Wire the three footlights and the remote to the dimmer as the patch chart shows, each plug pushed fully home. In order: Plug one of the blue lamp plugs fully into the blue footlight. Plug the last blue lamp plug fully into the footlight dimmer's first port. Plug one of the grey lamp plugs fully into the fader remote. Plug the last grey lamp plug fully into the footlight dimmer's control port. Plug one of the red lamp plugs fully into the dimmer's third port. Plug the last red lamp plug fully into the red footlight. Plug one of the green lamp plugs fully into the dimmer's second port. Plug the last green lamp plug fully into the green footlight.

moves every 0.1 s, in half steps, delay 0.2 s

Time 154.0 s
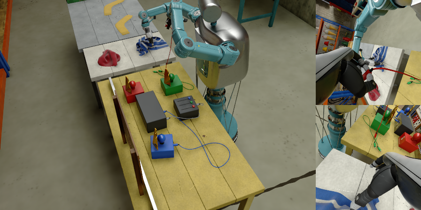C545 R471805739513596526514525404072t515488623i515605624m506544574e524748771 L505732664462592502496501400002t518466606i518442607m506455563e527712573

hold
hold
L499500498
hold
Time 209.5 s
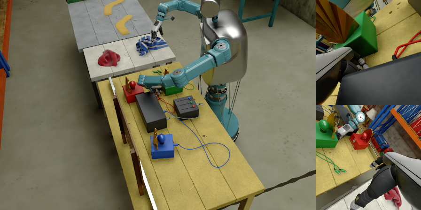C545 R484778703500600501434500425071t515488623i516605624m506544574e535750781 L482837609497600498430497429002t518466606i519442606m507456569e520762567

L499496498m500500497
L499484498
L500468500e499476489
L500458500i501505497m500499498
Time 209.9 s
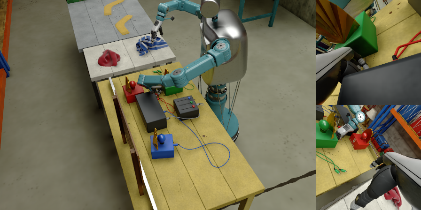C545 R484778703500600501434500425071t515488623i516605624m506544574e535750781 L482837608497600498430497429002t518466606i519442608m507456566e520762566

L499452498
L501456497
L499474498
hold
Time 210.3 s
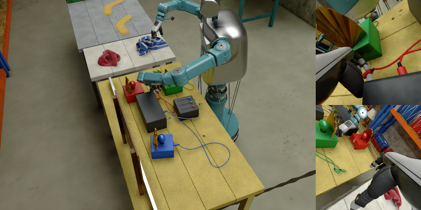C545 R484778703500600501434500425071t515488623i516605624m506544574e535749781 L482829608497600498430496429002t518466606i519442607m507455563e520756564

hold
L500500500
hold
hold
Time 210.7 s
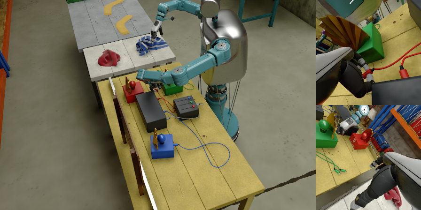C545 R484778703500600501434500425071t515488623i516605624m506544574e535749781 L482825608497600498430496429002t518466606i519442607m507455563e521755563

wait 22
L495500507500490500500t502493497i501507496
L488500512500482500500t502492497
L484500517500476500500i501508496
L480498519502472499500
L480498519502468499500
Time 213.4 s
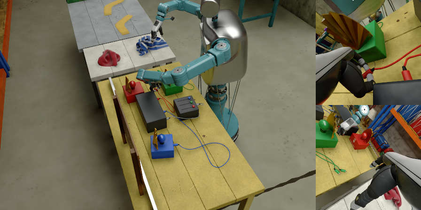C545 R484778703500600501434500425071t515488623i516605624m506544574e535749781 L481825609497600498435496424002t518466606i519442607m507455563e521755563

L480498519502468499500e500494500
L482498518500470500500
L480498519500472500500
L482500518502470499500
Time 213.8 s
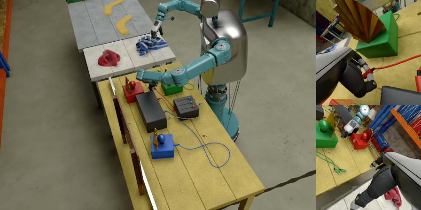C545 R484778703500600501434500425071t515488623i516605624m506544574e535749781 L477825613498600498451497413002t519466606i519443607m507455563e520755563

L482500518503470501500
L484502512501470502500
L484504508500470500500
L487504504500470500500
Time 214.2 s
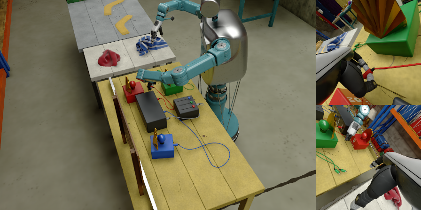C545 R484778703500600501434500425071t515488623i516605624m506544574e535749781 L473825618499600498474498403002t519466606i519443607m507455563e521755563

L487504502503470501500
L488506499503470501500
L489508496500470500500e506492486
L490508498500470500500e505490488
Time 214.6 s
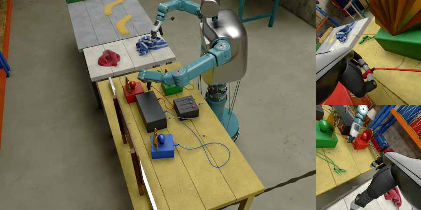C545 R484778703500600501434500425071t515488623i516605624m506544574e535749781 L470826619500600499497499400002t519466606i519443607m507455563e522756561

L488508497503470501500e505494488
L488508497503470501500
L488506497500472500500
L490504498500476500500
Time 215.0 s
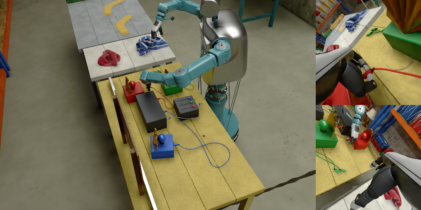C545 R484778703500600501434500425071t515488623i516605624m506544574e535749781 L467827619500600499519499402002t519466606i519443607m507455563e523754558

L492506497501480502500
L495504498501488502500
hold
L500500500
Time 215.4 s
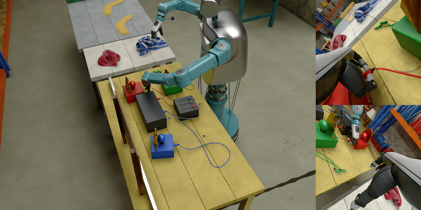C545 R484778703500600501434500425071t515488623i516605624m506544574e535749781 L465829618500600500537500407002t519466606i519443607m507455563e524753557

hold
hold
Lt500492496
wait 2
L500500500498500501500
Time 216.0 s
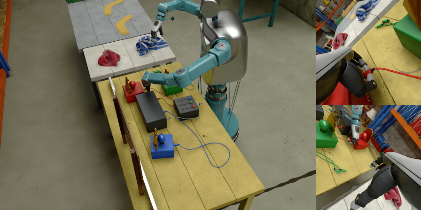C545 R484778703500600501434500425071t515488623i516605624m506544574e535749781 L465829618500600500539500408002t519466606i519443607m507455563e524753556

L497500499496498506500
L496500500495496509500
L496500497496498511500
L499500498496498511500
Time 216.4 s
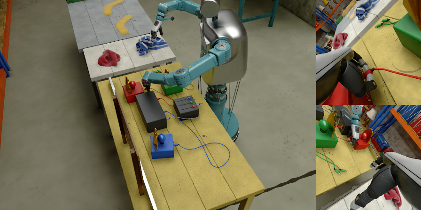C545 R484778703500600501434500425071t515488623i516605624m506544574e535749781 L464829618499600499539499408002t518466606i519443607m507455563e524752556

L497500499496498511500
L495500498497498508500
L492500497498498505500
L489498496
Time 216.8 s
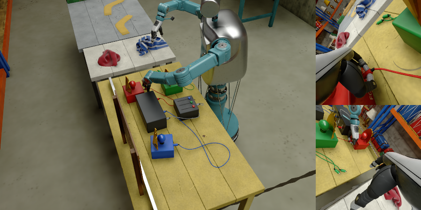C545 R484778703500600501434500425071t515488623i516605624m506544574e535749781 L463829618491599496541500409002t518466606i519443607m507455563e524750555

L488498497498500501500
L492500497
L495500498
hold
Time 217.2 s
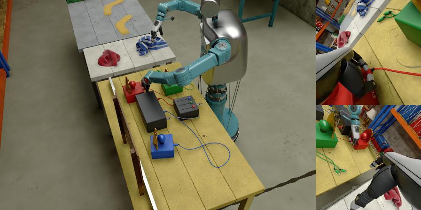C545 R484778703500600501434500425071t515488623i516605624m506544574e535749781 L461829617488599494542500409002t518466606i518443607m507455563e524750556

hold
hold
hold
hold
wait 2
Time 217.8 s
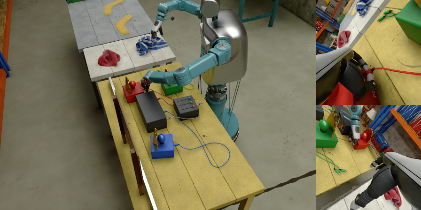C545 R484778703500600501434500425071t515488623i516605624m506544574e535749781 L461829617488599494542500409002t519466606i519443607m507455563e524750556

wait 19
L494500496500502504500t500487494i503512492m500500501
L491500495497504508500t500483491i503516489
L488498495495506509500
L486496494495506509500
L486498494496504511500i503516490m500500499
L486498494496504511500
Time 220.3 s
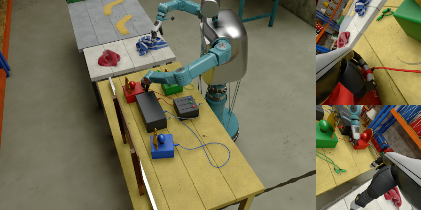C545 R484778703500600501434500425071t515488623i516605624m506544574e535749781 L460829616483598492539500408001t519465606i519443607m507455563e524750556

L482496491497504508500
L477496489497504508500e497500504
L470496488e495504507
L468496489e495512512
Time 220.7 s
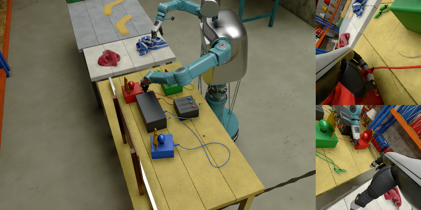C545 R484778703500600501434500425071t515488623i516605624m506544574e535749781 L458829615477597491536500407001t518465606i519443607m507455563e524750556

L464496486501500502500e495516513
L465494488
L471496490
L476496492
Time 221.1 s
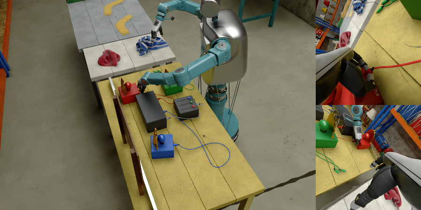C545 R484778703500600501434500425071t515488623i516605624m506544574e535749781 L452829613475596490535500406001t518465606i518443607m507455562e523752558

L486496494
hold
hold
hold
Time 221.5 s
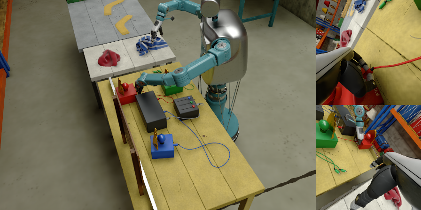C545 R484778703500600501434500425071t515488623i516605624m506544574e535749781 L448829612475596491534500406001t518465606i518443607m507455562e522754560

hold
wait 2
L491494495501500497500
L489494496503502492500
L487494495504502489500
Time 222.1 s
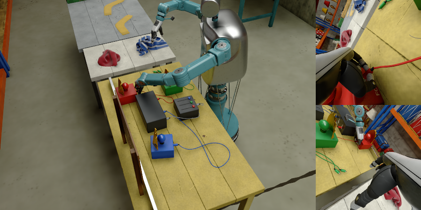C545 R484778703500600501434500425071t515488623i516605624m506544574e535749781 L448829612475596490534500406001t518465606i518443607m507455562e522754560

L488496495505500491500
L488496495
L490496494502500499500
hold
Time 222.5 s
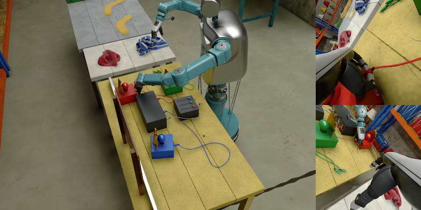C545 R484778703500600501434500425071t515488623i516605624m506544574e535749781 L448829612482598493533500406001t519465606i519443607m507455562e521756563

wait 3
Li504516488
Lt500484492i504516489
L493496495497498504500t500492497i502508496
L496496497497498508500t500501500i500501500
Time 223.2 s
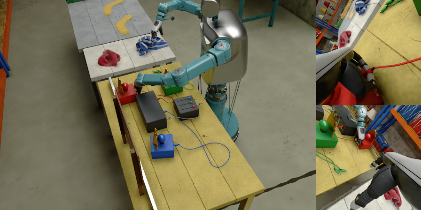C545 R484778703500600501434500425071t515488623i516605624m506544574e535749781 L448829612482598494532500405001t519465606i519443607m507455562e521757563

L502496499497498512500i500499500
L508498503495500513500t499502500i499498500
L512500503494500514500i500498500
L516502506495500513500t500503499i500497499
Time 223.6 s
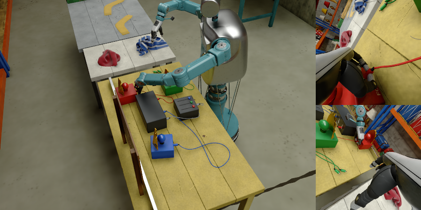C545 R484778703500600501434500425071t515488623i516605624m506544574e535749781 L448829612477597492533500406003t519467607i519442608m507455562e522755561

L516502506495500513500t500503499e503474488
L513500505495500513500e498470492
L511500504498500510500t500500501i499498500m500501505e500478496
Lm500501506e500492500
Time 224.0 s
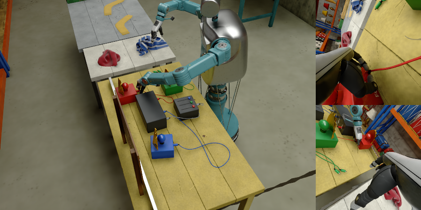C545 R484778703500600501434500425071t515488623i516605624m506544574e535749781 L450829613467594488533500406008t518470606i518439607m507455562e523751557

Lm499499507
Lt499500500i500499501m499500506
Lm500500506
Lm500500502
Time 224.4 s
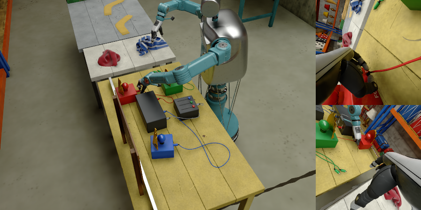C545 R484778703500600501434500425071t515488623i516605624m506544574e536749781 L451829613463592487533500406009t518470607i518437607m506456569e523748557

Lm500500502
Lm500500501
Lt500496500i500504500
Lt500495500i500505500m500500501
Li500505500
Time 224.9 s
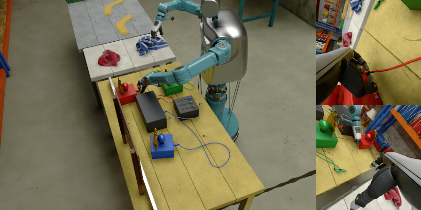C545 R484778703500600501434500425071t515488623i516605624m506544574e535749781 L451829613463592487533500406009t517470607i518436608m506456573e523748557

Li501506500
Li501506500
L497498499t500499500i501506500
L492498497t500498499i501506499
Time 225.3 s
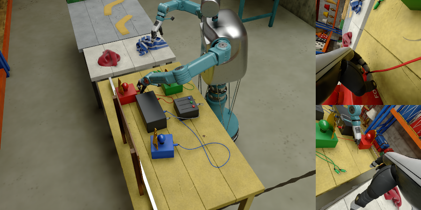C545 R484778703500600501434500425071t515488623i516605624m506544574e535749781 L451829613463592487533500406001t518465607i518442608m506456574e523748557

L488498495t500501499i500501499
L487498491t500494496i501507496m500500499
L484496490t501488494i502511493m500500497
L480494487t501485492i502514492
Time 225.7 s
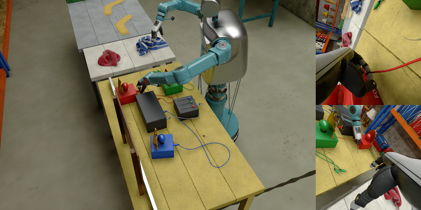C545 R484778703500600501434500425071t515488623i516605624m506544574e536749781 L451829613463592487533500406000t518466606i519446608m506456574e523749557

L477492485m500500497
L474490484i502512493m500500497
L472490483m500500497
L471488481m500500497
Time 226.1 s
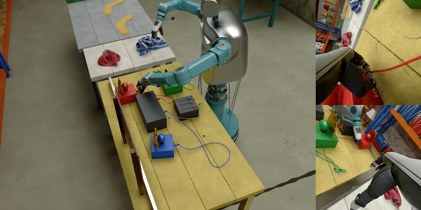C545 R484778703500600501434500425071t515488623i516605624m506544574e536749781 L451829612464592487533500405000t519464605i520448606m506456571e523750557

Lm500500497
hold
Lm500500497
hold
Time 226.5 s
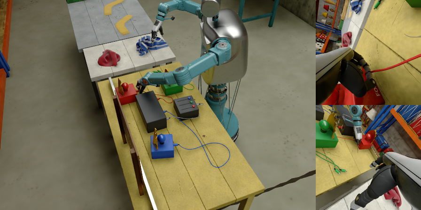C545 R484778703500600500434500425071t515488623i516605624m506544574e536749781 L450829612464592487532500405000t519463605i520448606m506456567e523751557

hold
Lm500499498
L475492481
hold
L480492485
L487492491
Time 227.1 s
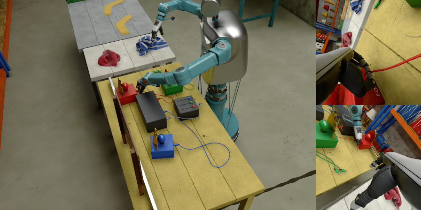C545 R484778703500600500434500425071t515488623i516605624m506544574e536749781 L450829612464592487532500405000t519463605i520448606m506455563e523751557

L494494496
L503496501
L516498506e498480496
L529500510e500474496
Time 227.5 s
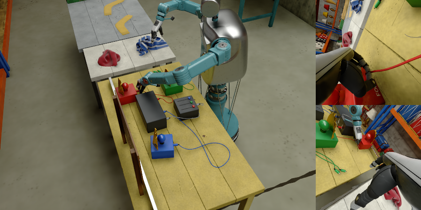C545 R484778703500600501434500425071t515488623i516605624m506544574e535749781 L450828612463592487533500406000t519463605i520448607m506455563e523749557

L540502514501500497500t502487493i502513491e505482491
L541498516e510498484
L539500516e515510480
L538500515
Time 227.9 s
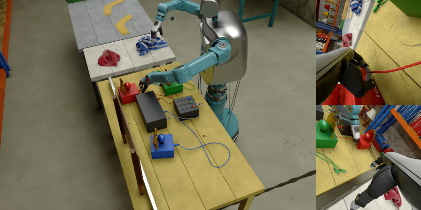C545 R484778703500600501434500425071t515488623i516605624m506544574e535749781 L454828614463592487534500406000t517463605i520448608m506455563e523745556

L530498512
L517498507
hold
hold
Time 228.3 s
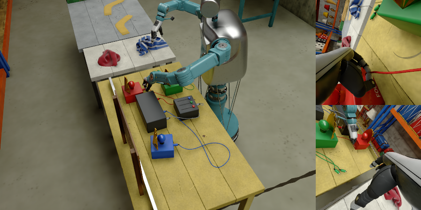C545 R484778703500600501434500425071t515488623i516605624m506544574e535749781 L461828616463592487534500406000t517463605i520448608m506455563e526747552

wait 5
L501498502t502492497i501506495m500501503
L500498500t501501501i499495499m500502507
L497494499t500507501i498488500m500501507
L497476499t500508501i498487500m500500506
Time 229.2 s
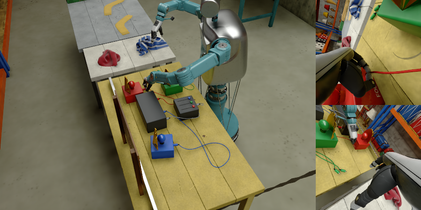C545 R484778703500600501434500425071t515488623i516605624m506544574e535749781 L461828616463592487534500406000t517463605i520448608m506455563e526747552

L496454502500504500500t499509502m500499504
L503438510501514497500t499505500i499496500m500500502
L509434522501522493500t500501500m500500503
L515440539502530490500i500501500
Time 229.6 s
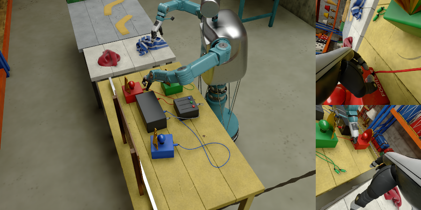C545 R484778703500600501434500425071t515488623i516605624m506544574e535749781 L461823617463592488533500405009t518470607i518435608m506456571e526744552

L524452553502534490500
L530468566502536490500
L532482575501536488500
L537492584499536489500e468508549
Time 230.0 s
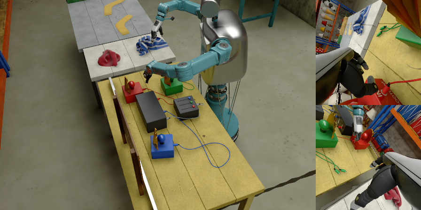C545 R484778703500600501434500425071t515488623i516605624m506544574e535749781 L464810624467594496513500401011t517471607i517435608m506457574e525739553

L541496589499536489500e467506556
L539500590499536489500e468512562
L538506586497534490500
L533512582497534490500
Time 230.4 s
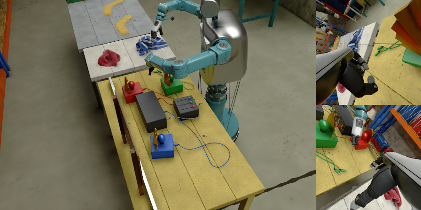C545 R484778703500600501434500425071t515488623i516605624m506544574e535749781 L473807642474597504485500401011t518471607i517435608m506457574e519741563

L531518578497534490500
L527530569496534491500
L523538560496534491500
L521548552496534491500e493534586
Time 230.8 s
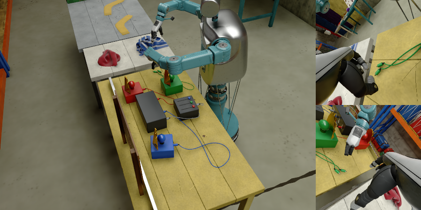C545 R484778703500600501434500425071t515488623i516605624m506544574e535749781 L481810660483598507460500408011t518471607i517435608m506457574e513746578

L519552544495534494500
L514548533496528495500
L511538522496520497500
L504520509497510499500
